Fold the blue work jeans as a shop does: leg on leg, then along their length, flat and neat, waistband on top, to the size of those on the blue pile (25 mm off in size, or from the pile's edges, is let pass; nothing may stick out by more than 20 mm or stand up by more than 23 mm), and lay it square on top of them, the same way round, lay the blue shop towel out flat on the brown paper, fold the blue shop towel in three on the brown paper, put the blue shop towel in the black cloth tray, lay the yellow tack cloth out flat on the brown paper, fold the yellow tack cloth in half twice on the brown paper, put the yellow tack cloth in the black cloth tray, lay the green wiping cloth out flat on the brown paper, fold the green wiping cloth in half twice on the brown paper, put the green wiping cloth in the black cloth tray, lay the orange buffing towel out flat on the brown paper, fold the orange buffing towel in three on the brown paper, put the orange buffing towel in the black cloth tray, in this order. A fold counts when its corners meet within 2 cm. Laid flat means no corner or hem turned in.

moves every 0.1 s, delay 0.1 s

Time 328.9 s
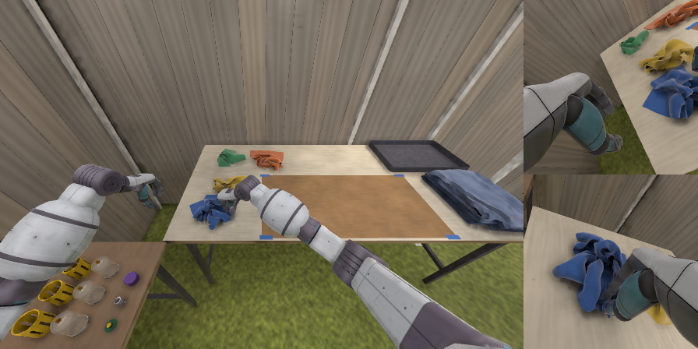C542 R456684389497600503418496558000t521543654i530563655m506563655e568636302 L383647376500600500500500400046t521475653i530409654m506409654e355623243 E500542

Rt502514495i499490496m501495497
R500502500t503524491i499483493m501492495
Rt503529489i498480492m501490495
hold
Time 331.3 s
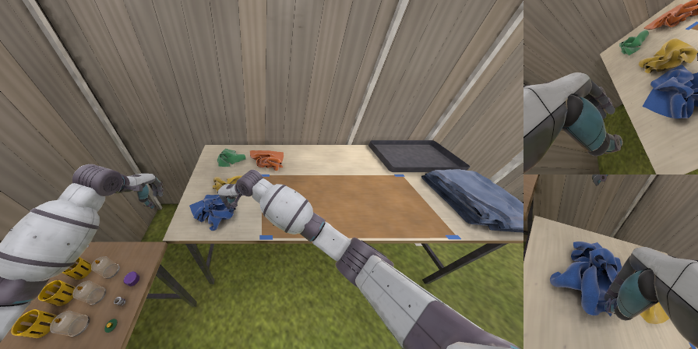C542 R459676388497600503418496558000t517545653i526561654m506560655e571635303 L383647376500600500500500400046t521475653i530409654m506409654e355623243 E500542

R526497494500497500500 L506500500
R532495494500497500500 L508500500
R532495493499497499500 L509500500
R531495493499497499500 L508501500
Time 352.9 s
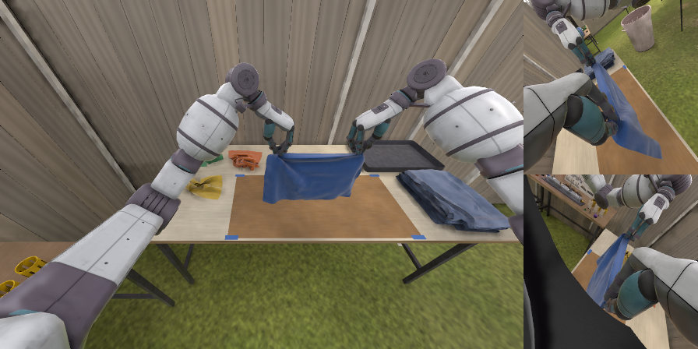C542 R587591385500600500400500500000t517546653i526561654m506561655e644579293 L513591386500600500400500500000t523450651i530431654m507440652e422602329 E500542

B500462500
B500462500
B501463500
B501465500
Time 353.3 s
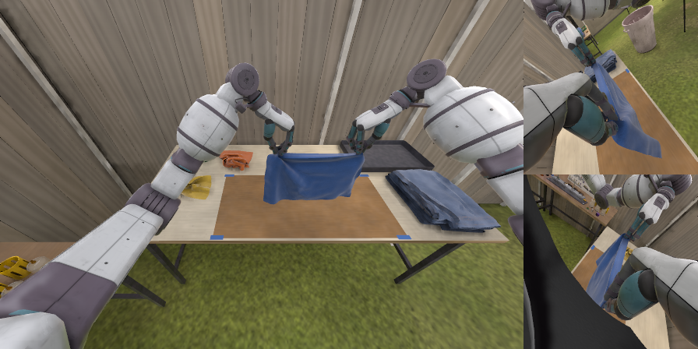C542 R587591385500600500400500500000t517546653i526561654m506561655e644579293 L513591386500600500400500500000t523450651i530431654m507440652e421602329 E500542

B500467500
B500469500
B500471500
B500474500
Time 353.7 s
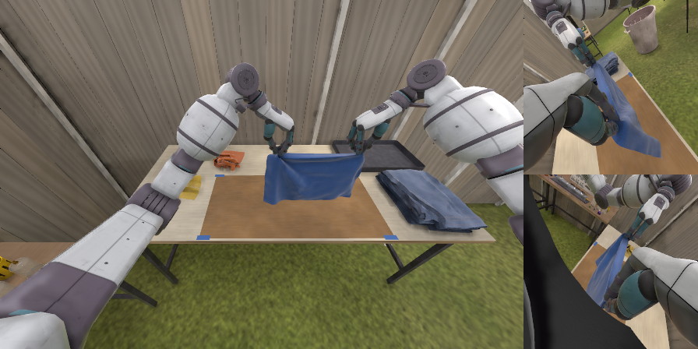C542 R587591385500600500400500500000t517546653i526561654m506561655e644579293 L513591386500600500400500500000t523450651i530431654m507440652e421602329 E500542

B500477500
B500480500
B500483500
B500486500
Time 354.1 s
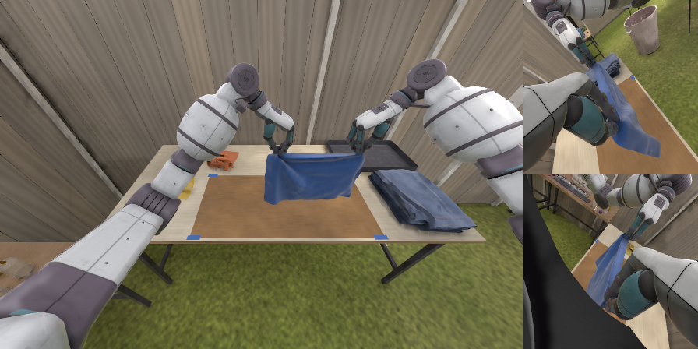C542 R587591385500600500400500500000t517546653i526561654m506561655e644579293 L513591386500600500400500500000t523450651i530431654m507440652e421602329 E500542

B500489500
B500493500
hold
hold
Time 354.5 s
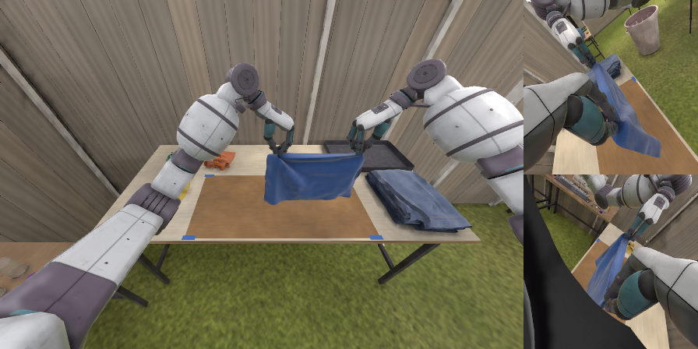C542 R587591385500600500400500500000t517546653i526561654m506561655e644579293 L513591386500600500400500500000t523450651i530431654m507440652e421602329 E500542

hold
hold
hold
hold
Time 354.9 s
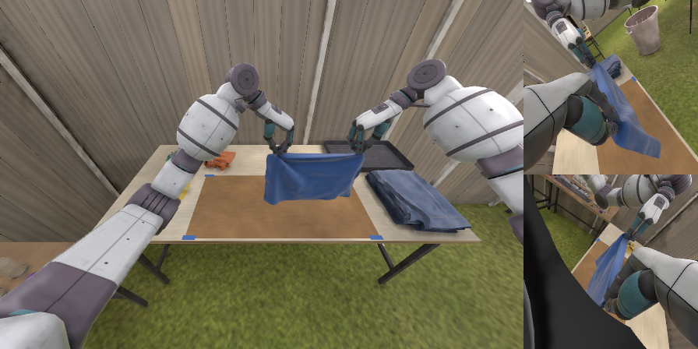C542 R587591385500600500400500500000t517546653i526561654m506561655e644579293 L513591386500600500400500500000t523450651i530431654m507440652e422602329 E500542

hold
hold
hold
hold
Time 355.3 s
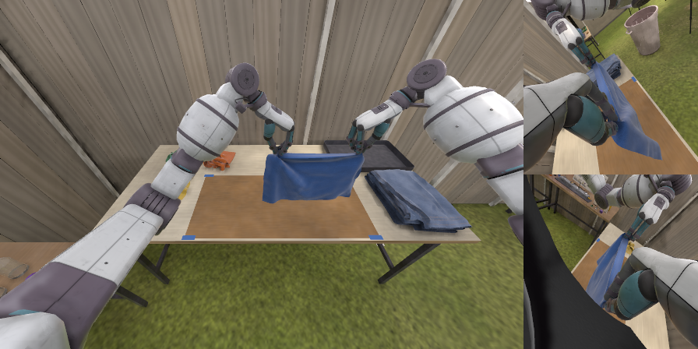C542 R587591385500600500400500500000t517546653i526561654m506561655e644579293 L513591386500600500400500500000t523450651i530431654m507440652e421602329 E500542

hold
hold
hold
hold
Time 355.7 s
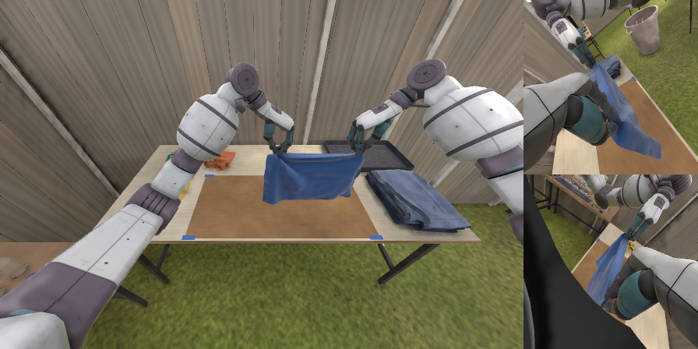C542 R587591385500600500400500500000t517546653i526561654m506561655e644579293 L513591386500600500400500500000t523450651i530431654m507440652e421602329 E500542

hold
hold
hold
hold
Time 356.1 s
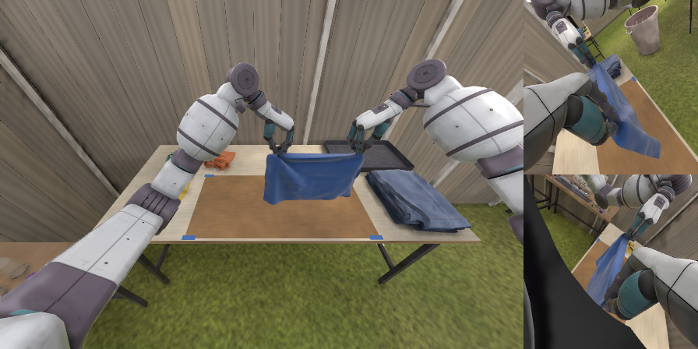C542 R587591385500600500400500500000t517546653i526561654m506561655e644579293 L513591386500600500400500500000t523450651i530431654m507440652e421602329 E500542

hold
hold
hold
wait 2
R486506489 L486505489
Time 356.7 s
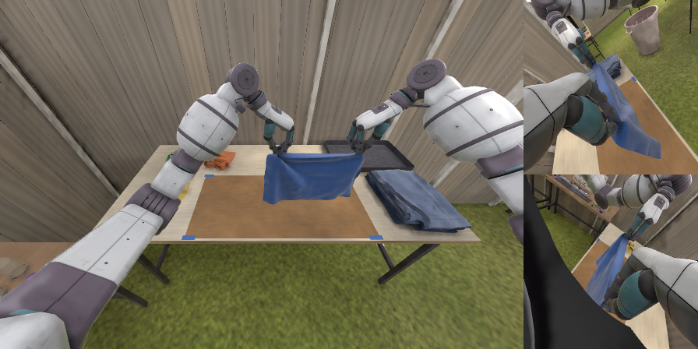C542 R587591385500600500400500500000t517546653i526561654m506561655e644579293 L513591386500600500400500500000t523450651i530431654m507440652e421602329 E500542

R472511479 L472510479
R466513474 L465513474
R466510474 L465510473e460509480
R467512475 L467512474e454502479
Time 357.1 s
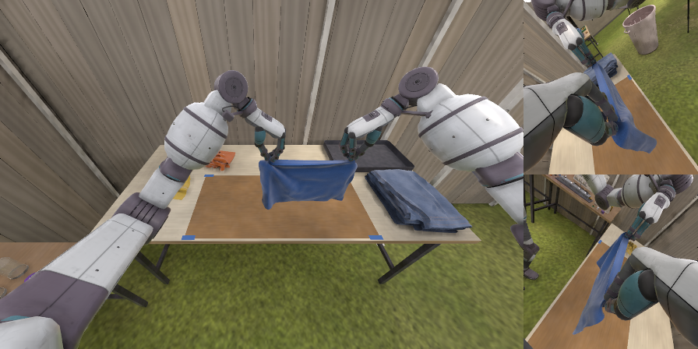C542 R578595378501600500400501500000t517546653i526561654m506561655e645582289 L504595378500600501400500500000t523450651i530431654m507440652e412608323 E500542

R469514476 L468514475
R469515476 L468514475
R469514475 L468514475
R470513475 L469513475
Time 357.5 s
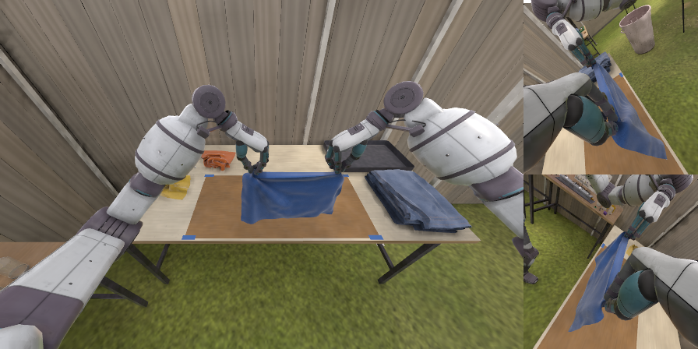C542 R564601368501600500400501500000t517546653i526561654m506561655e646586286 L490600367500600501400500500000t523450651i530431654m507440652e394611313 E500542

R471514474 L470514474
R473516473 L472516474
R474517473 L475517474
R475517473e502506492 L476517474
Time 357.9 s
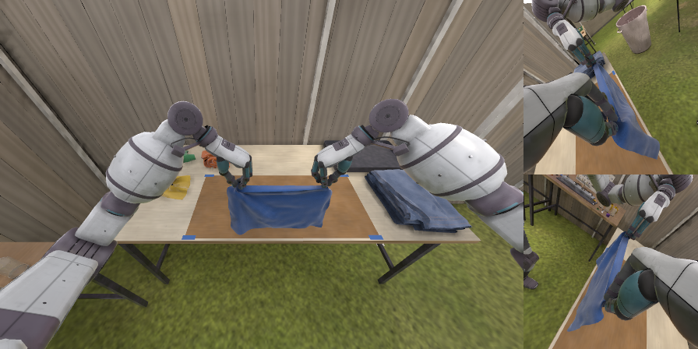C542 R551607357501600500400501500000t517546653i526561654m506561655e647590283 L477607356500600501400500500000t523450651i530431654m507440652e381615300 E500542

R476517473 L475516474
R476516473 L474517474
R477518474 L476518475
R484524481 L484523482
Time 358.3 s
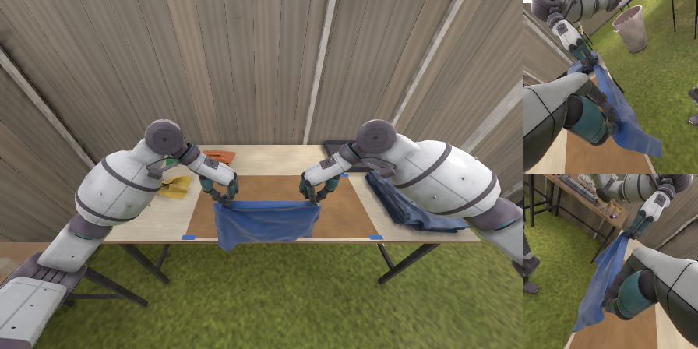C542 R540614345501600500400501501000t517546653i526561654m506561655e647594279 L466614345500600501400500500000t523450651i530431654m507440652e369618285 E500542

R493529489 L493529489
R499533494 L499533494
R501533497 L501532498
R500529503 L500528504
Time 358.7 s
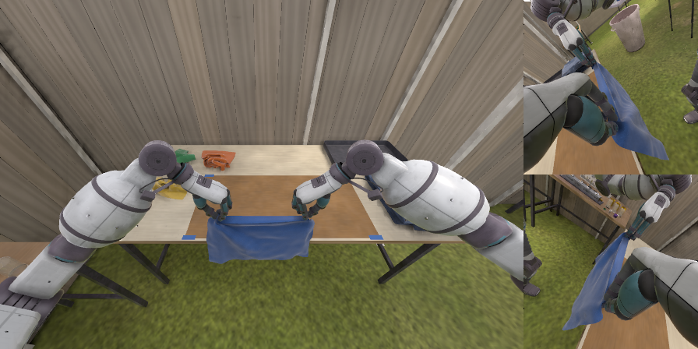C542 R536626339500600500400500500000t517546653i526561654m506561655e647598275 L461626339500600500400500500000t523450651i530431654m507440652e364620273 E500542

R499524510 L500523510e507509497
R499518519 L500518519
R500514527 L500514526
R500511530 L500511529
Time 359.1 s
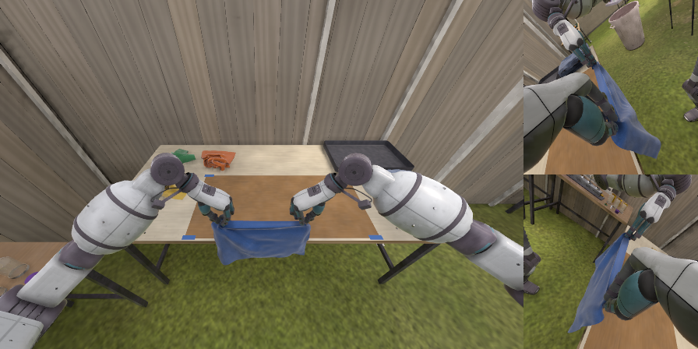C542 R535637343500600500400500500000t517546653i526561654m506561655e644603275 L462637343500600500400500500000t523450651i530431654m507440652e366624271 E500542

R499512530 L500512529
R499513529 L500513529
R500513528 L499514529
R501515528 L499515528
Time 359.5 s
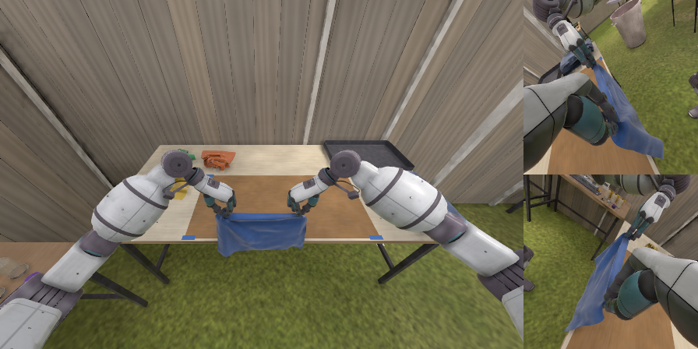C542 R535643356500600500400500500000t517546653i526561654m506561655e638606281 L462642356500600499400500500000t523450651i530431654m507440652e371625277 E500542

R501517529 L500517528
R501518529 L500517529
R500517529 L500517529
R500517529 L500517529
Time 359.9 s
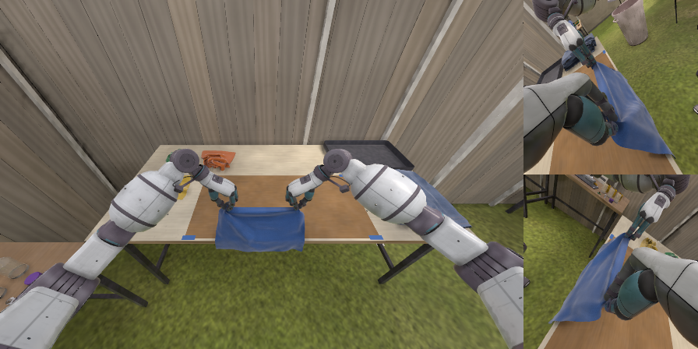C542 R535650368500600499400500500000t517546653i526561654m506561655e631610287 L461649368500600499400500500000t523450651i530431654m507440652e377626284 E500542

R499517528 L500518528e522507513
R499517528 L500517528
R500517529 L500517528
R500517528 L499517528501500501500
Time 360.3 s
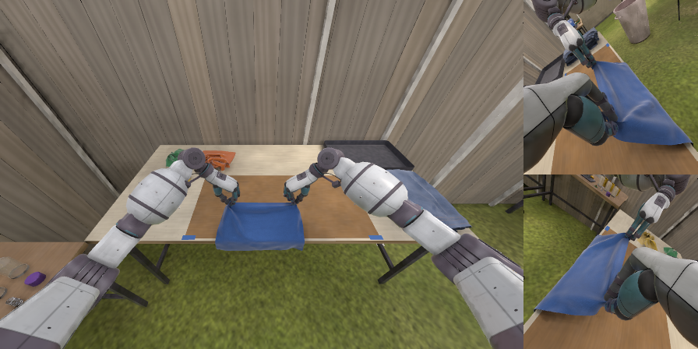C542 R535658381500600499400500500000t517546653i526561654m506561655e624612294 L462657381500600499400500500000t523450651i530431654m507440652e385628290 E500542

R500518528 L499518528
R500516528 L500516529
R500515528 L500515528
R500515527 L500514527
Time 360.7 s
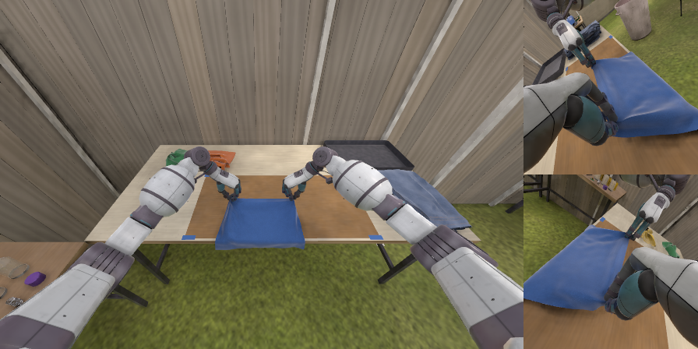C542 R535665394500600499400500500000t517546653i526561654m506561655e615613301 L461665394500600499400500500000t523450651i530431654m507440652e392626298 E500542

R500515527e481496517 L500515527
R500514528 L500515527
R500514528 L500515527
R499516527 L500515527
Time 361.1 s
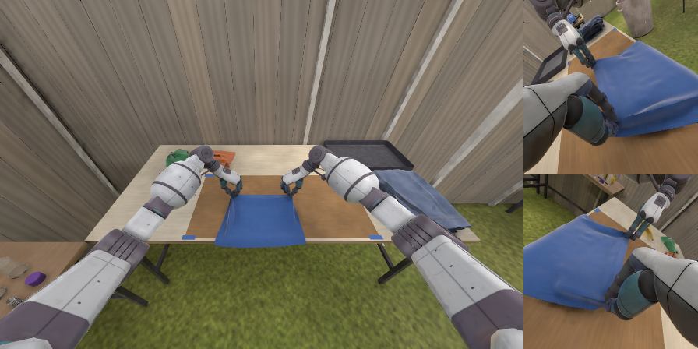C542 R535672406500600499400500500000t517546653i526561654m506561655e605612309 L461671406500600499400500500000t523450651i530431654m507440652e400623306 E500542

R500515527 L500515527
R500513526 L500513526
R500511524 L500511523
R500509521 L500508521
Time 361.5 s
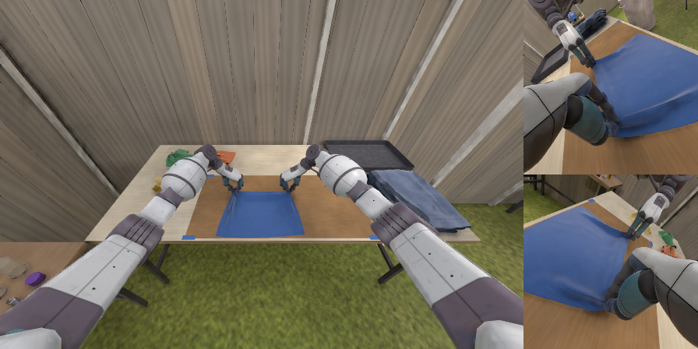C542 R535679418500600499400500500000t517546653i526561654m506561655e593610317 L461678418500600499400500500000t523450651i530431654m507440652e410618315 E500542

R500506519 L500506519
R500506519 L500505519
R500505518 L500506518
R500503511 L500503511
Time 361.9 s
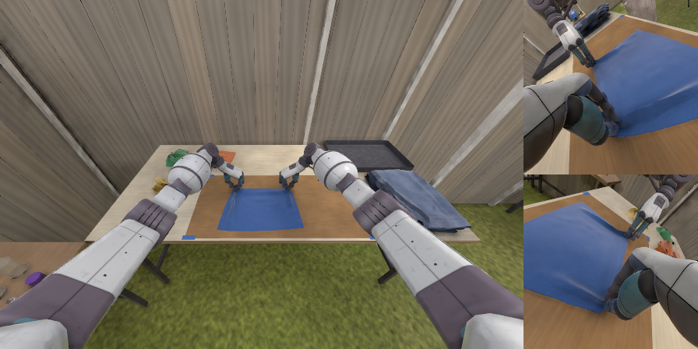C542 R535682427499600500400499500000t517546653i526561654m506561655e581605325 L461681427500600499400500500000t523450651i530431654m507440652e419611323 E500542

L500501504
L499500500
hold
hold
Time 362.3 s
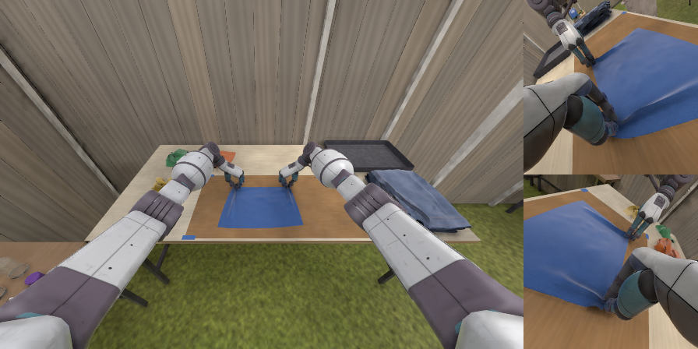C542 R535683429500600500400500500000t517546653i526561654m506561655e577603328 L461683429500600500400500500000t523450651i530431654m507440652e423607326 E500542

hold
R499501501 L499501500
R499501501
L499500500
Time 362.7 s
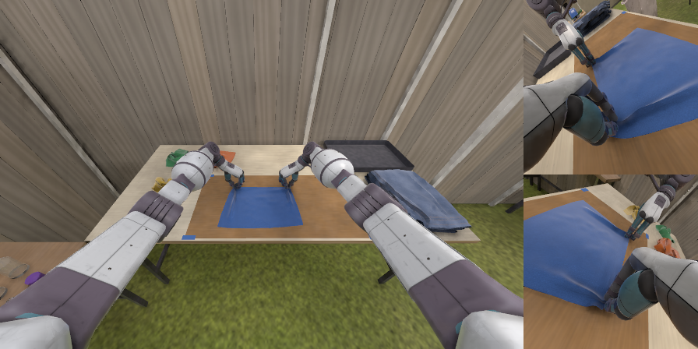C542 R535683429500600500400500500000t517546653i526561654m506561655e577603328 L461682429500600500400500500000t523450651i530431654m507440652e422608326 E500542

hold
hold
hold
R501502500500500501500 L500502500
R501504500500500502500 L500504500
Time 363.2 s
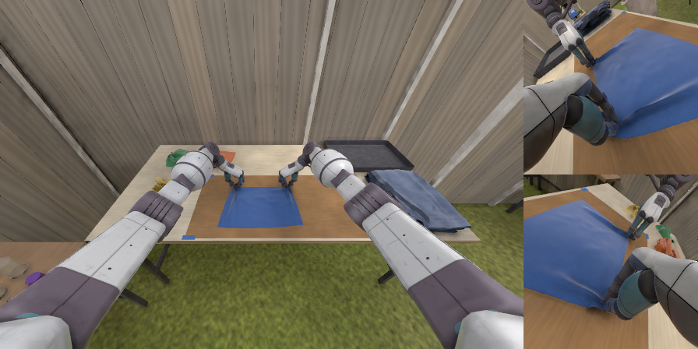C542 R535683430500600500400500500000t517546653i526561654m506561655e576603328 L461682429500600500400500500000t523450651i530431654m507440652e422607326 E500542

R501505500500500502500 L499505500500500499500
R500504500500500502500 L500504501
L500503501
R500503500
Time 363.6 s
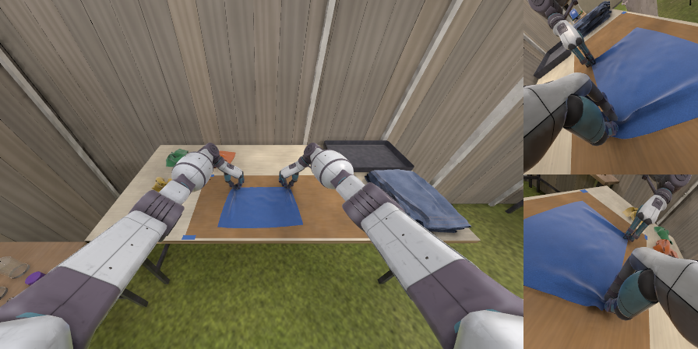C542 R535684430497600500400497500000t517546653i526561654m506561655e576603328 L461684430501600500400501500000t523450651i530431654m507440652e423607327 E500542

hold
hold
R501503501t507527490m501492495 L499502500t502482493m500503499
R503503501t506516494i503493497m500501498 L498502500t501492497i500506497m499494501
R504503500t505494499i503514501m499516500 L496502501t499513501i500488500m499478503
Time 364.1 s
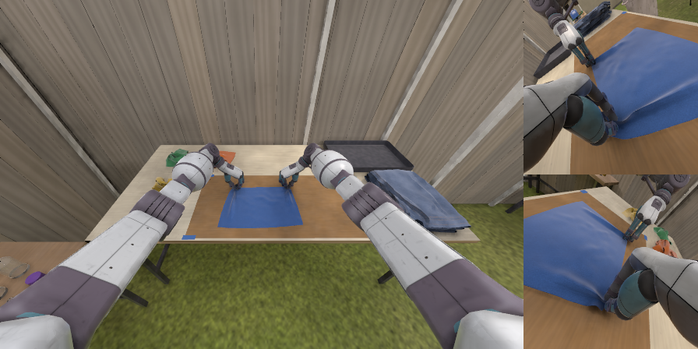C542 R536684430497600501400497500000t517546653i526561654m506561654e575602329 L461684430501600500400501500000t523450651i530431654m507440652e424607327 E500542

R505503500t504478501i502529501m499530502 L494501501t499528503i500479501m499472503
R505501500t504475501i501529501m500526501 L494500501t499530502i499479501m500477501
R505501500t501479501i501525499 L495500501t499524501i500482500m500481500
R505502500t501486500i501513499m501511499 L495501500t500515500i500492500m500490500
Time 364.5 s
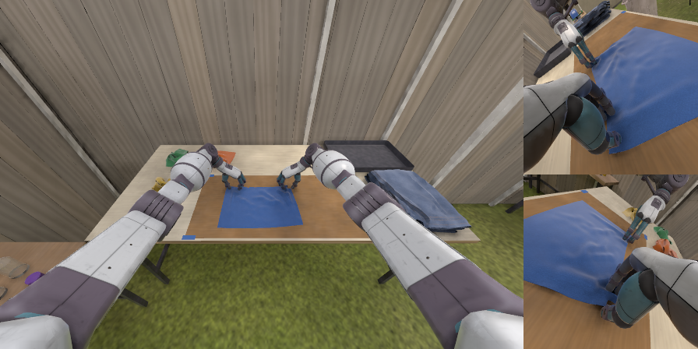C542 R537684430497600500400497500040t521528653i529587655m506588655e576602328 L459684430501600500400501500042t522474653i530411655m506413654e423607327 E500542

R506502501t500490500i500504499m500505500 L495501500t500510499i500497500m500495500
R506502501t500492500m500502500 L494501501t500506500
R506502500500500501500i500498501 L494501501i500501500m500501500
R506502499t500497500m500498500 L495500500t500499500m500499500
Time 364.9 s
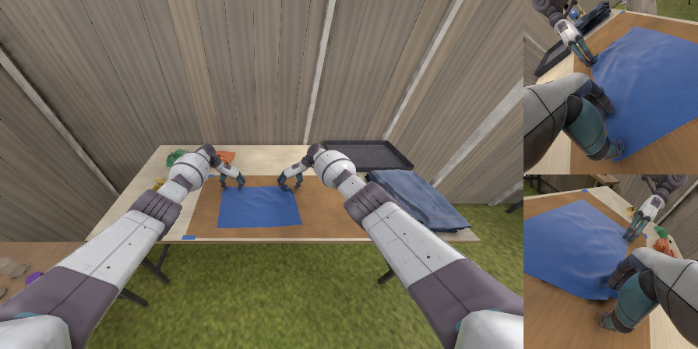C542 R540685430497600500400497500055t522519653i530594654m506594655e576602329 L456685430501600500400501500059t521485653i530405654m506405654e422607327 E500542

R506502499i500499500 L496500500t500491500i500503500m500501500
Rt500499500 L497501500t501484499i500506499m500502499
Rt500500501 Lt501481499i500509499m500505500
Rt500501501 Lt501487499m500504500
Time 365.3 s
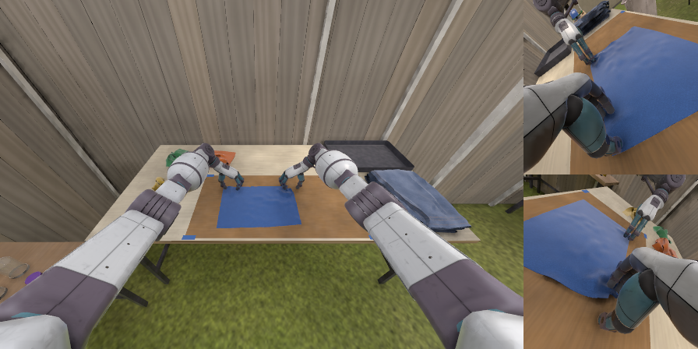C542 R541684430497600501400497500054t522519653i530593654m506593655e577602328 L455685430501600500400501500046t522475652i530409654m506407654e421606327 E500542

Lt500495500i500504500m500504500
Rt499502500 Lm500503500
Lt499511501i500492501m500497500
Rt499502500 Lt499512501i500491501m500495501
Rt499502500
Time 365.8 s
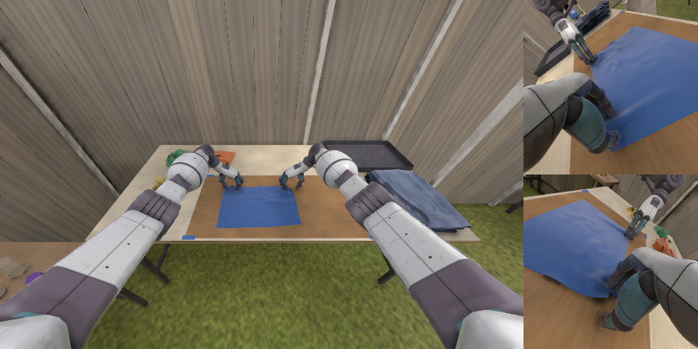C542 R541684430497600500400497500052t522521653i530593654m506593655e577602328 L455685430501600500400501500035t522468652i530413654m506411654e421606327 E500542

Rt499503500 Li500496500
hold
Rt499504500 Li500498500
Li500499500
R499502500 Li500501500
R500498500 Lt501501500i500501500
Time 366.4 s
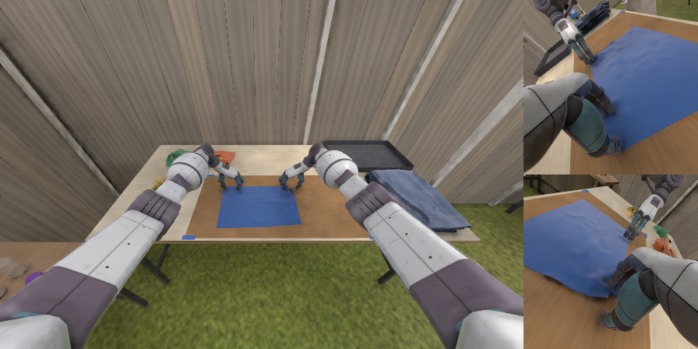C542 R542684430497600500400497500051t521522654i530593654m506593655e577602328 L455685430500600500400500500052t521478653i530405654m506406655e421606327 E500542

R501492500t499504499
R504487499t500501500 Lt501502501
R506486498t501499500
R509488496
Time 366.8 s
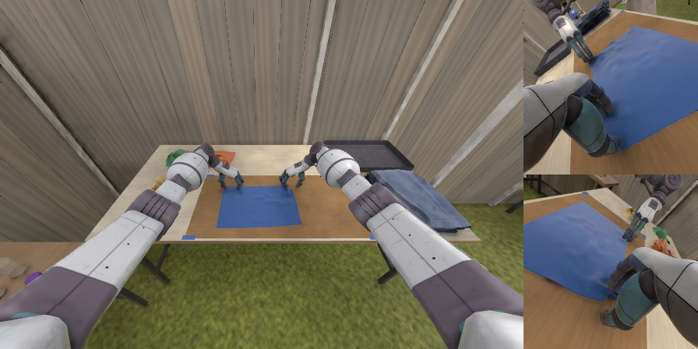C542 R542681430497600500400497500047t521526653i530593654m506593655e580602327 L455684429500600500400500500051t522478653i530406654m506406655e421606326 E500542

R509488496e518499495 Lt500501500
R509489496t500499500
R508490496
R506493497
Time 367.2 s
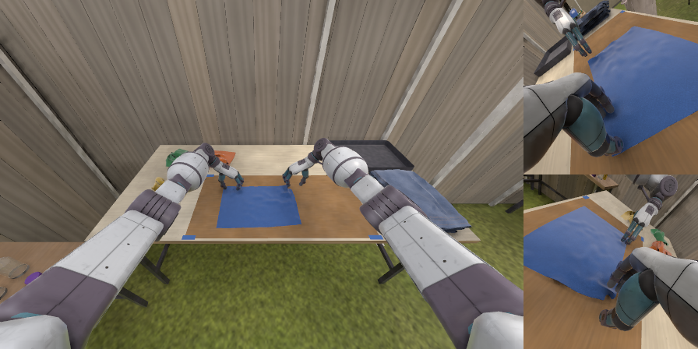C542 R546675428497600501400497500049t522524653i530593654m506593655e588602325 L455684429500600500400500500052t522479654i530406654m506406655e421606327 E500542

Lt499500500
hold
Lt500499500
hold
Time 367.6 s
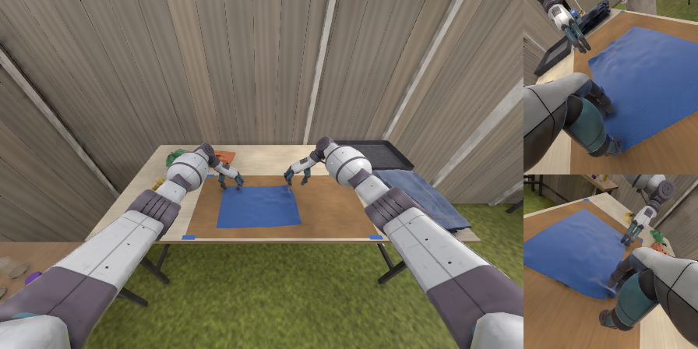C542 R548674427496600500400496500049t521524653i530593654m506593655e590602324 L455684429500600500400500500052t521479653i530406654m506406655e421606327 E500542

R495502501500502502500
R488505501500504505500
R484507501500505506500
R483507502501506507500
